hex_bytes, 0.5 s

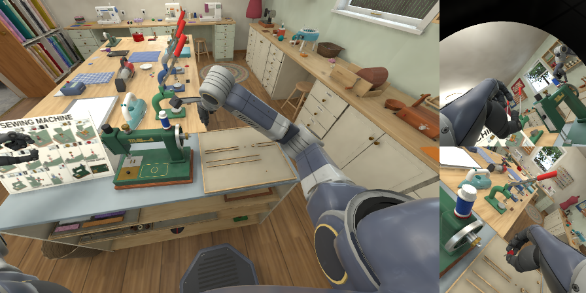R -55 372 440, 0 100 6, -31 -5 95, 3, tips 15 39 124, 24 56 125, 6 56 125, -10 43 56, -22 42 51. L -569 352 299, 68 41 61, -29 91 -29, 12, tips 17 -28 106, 17 -66 108, 6 -43 74, -10 -40 66, -21 -39 59. Base. Head -11 50. Camera 625, 0 77 64, 100 0 0

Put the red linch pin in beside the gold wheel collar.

B117E583F7FC812803FFF7F37F4801800800800800800800800800800800800800800800800800800800E08800800800800800800800800800800800800800800800800800800800800
